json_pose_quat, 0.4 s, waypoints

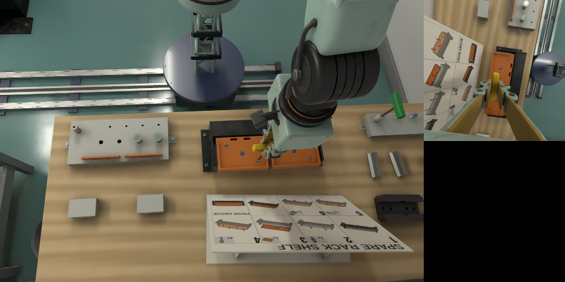R 776 88 212, 0 0 -100, -100 0 0, 17. Base. Camera 977 -108 871, -32 8 -94, 7 100 6
{"arm": {"position": [0.776, 0.088, 0.212], "rotation": [0.001, -0.707, 0.707, 0.001], "gripper": 0.017}, "base": [0.000, 0.000, 0.000]}

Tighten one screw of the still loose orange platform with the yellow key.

{"arm": {"position": [0.777, 0.088, 0.210], "rotation": [0.000, -0.887, 0.462, 0.001], "gripper": 0.000}}
